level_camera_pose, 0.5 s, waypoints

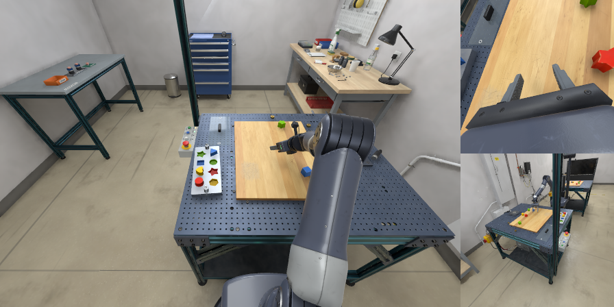R 246 597 696, -31 68 66, 91 1 42, 63. Base. Head 0 43. Camera 691, 0 68 73, 100 0 0
R562649424469568566591501542063 B500500500 E500500

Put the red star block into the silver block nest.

R599650435477568569595500531063
